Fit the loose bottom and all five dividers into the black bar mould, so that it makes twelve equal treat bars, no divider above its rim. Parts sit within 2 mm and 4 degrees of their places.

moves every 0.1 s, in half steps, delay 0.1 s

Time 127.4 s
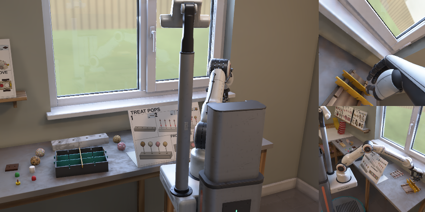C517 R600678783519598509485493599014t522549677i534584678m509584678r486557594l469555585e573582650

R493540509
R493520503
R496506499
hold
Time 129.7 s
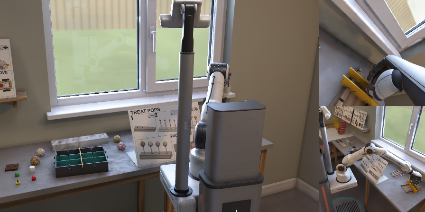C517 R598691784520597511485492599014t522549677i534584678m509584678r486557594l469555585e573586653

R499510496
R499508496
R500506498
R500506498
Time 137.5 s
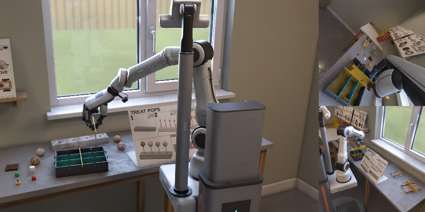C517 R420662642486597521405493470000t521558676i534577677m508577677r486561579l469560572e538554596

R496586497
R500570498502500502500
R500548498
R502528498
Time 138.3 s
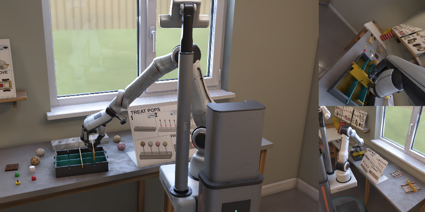C517 R419679641485597521405492470000t521558676i534577677m508576677r486561579l469560572e530556600

hold
R504500501
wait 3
R504500501500498500500
R502500500502498502500
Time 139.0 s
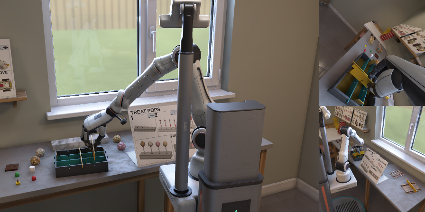C517 R419679641485597521405492469000t521558676i534577677m508576677r486561579l469560572e530556600

R500502500502498502500
R502504498
R502506498
R502506500
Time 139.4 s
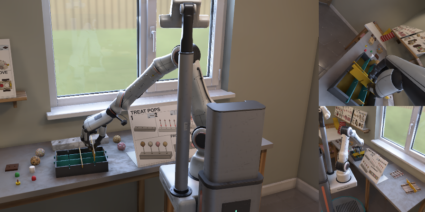C517 R419680641484596522405492468000t521558676i534577677m508576677r486561579l469560572e530557601

R502508500502500500500
R502508500
R502508498
R504508499
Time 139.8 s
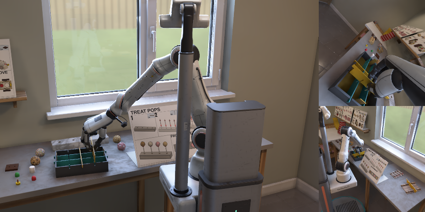C517 R419683641484596523405492468000t521558676i534577677m508576677r486561579l469560572e528557601

R504510499
R502510498
R500508498
R500506500
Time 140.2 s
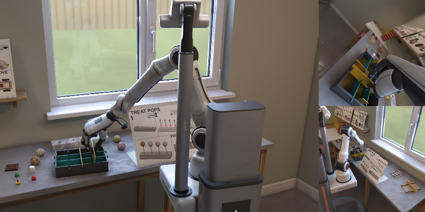C517 R419685641484596522405492469000t521558676i534577677m508576677r486561579l469560572e527558602

R502504500
hold
hold
hold
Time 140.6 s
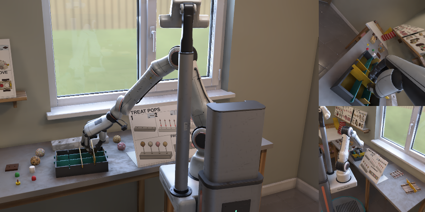C517 R419686641484596522405492469000t521558676i534577677m508576677r486561579l469560572e527558602

Ri498491497m500493497
R500498498
R500500498498498500500
R502502500496498499500
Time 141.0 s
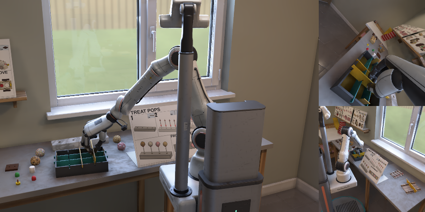C517 R419686641484596522406492468000t521558676i533576678m509576677r486561579l469560572e526558602

R504504501496500499500
R502506500496502499500
R502508500496500499500
R502510502496500499500
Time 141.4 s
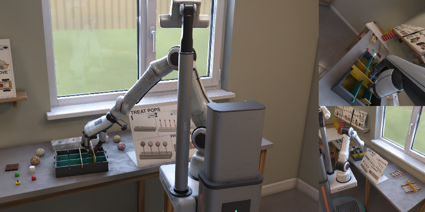C517 R419688641485597519406491468000t521558676i533576678m509577677r486561579l469560572e525559604

R502508502
R500506500
R502508500
R502512500
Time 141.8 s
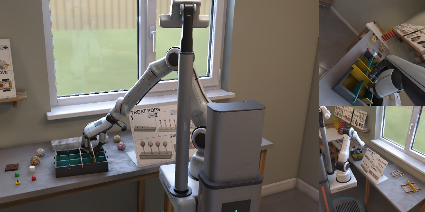C517 R418690641485597518405491469000t521558676i533576678m509576677r486561579l469560572e524560605

R502510500
R502508500
R502508498
R504508499
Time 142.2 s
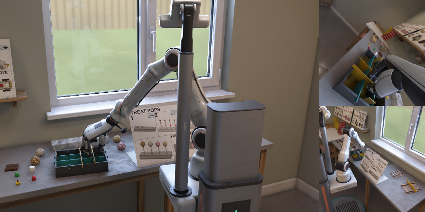C517 R418693641485597518405491469000t521558676i533576678m509577678r486561579l469560572e522560606

R506508499
R506506499
R502498498
R504496499
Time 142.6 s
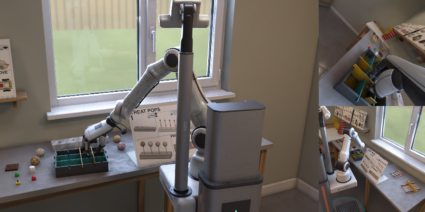C517 R418693642485597518405491469000t521558676i533576678m509577678r486561579l469560572e522561606

hold
hold
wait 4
R502498498502502500500
R500500498504502501500
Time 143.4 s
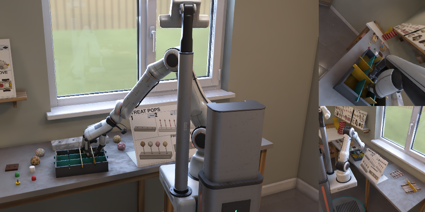C517 R418693642485597518405491469000t521558676i533576678m509577678r486561579l469560572e522561606

R500502498
R502504498504500501500
R502502498506500503500
R502502498506500503500
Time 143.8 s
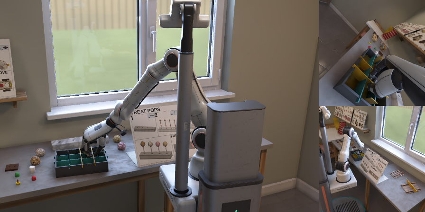C517 R418694641484596522405492469000t521558676i533576678m509577678r486561579l469560572e522560605

R500502498504500501500t502513496m499492496
R500504498504500501500
hold
R502504498
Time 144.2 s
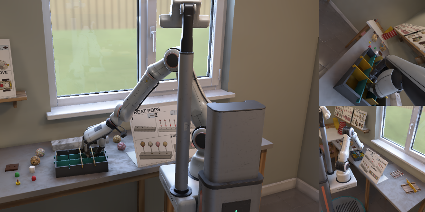C517 R418694641484596524405491470000t521557676i533576677m508576677r486561579l469560572e522560605

R502506498
hold
hold
R502504498
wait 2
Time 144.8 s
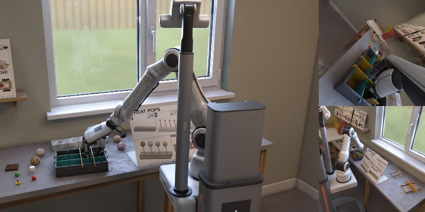C517 R418695641484596523405491470000t521557676i533576677m509576678r486561579l469560572e522561605

R502502498t501511497i499495498m500495498
Rt500504499i500498499m500498499
R502500500t500499500i500501500m500501500
Rt500499500i500501500m500501500
R502502498t500498500i500502500m500502500
Rt500498500i500503500m500502500
Rt500495500i500506500m500505500r500499502l500499502
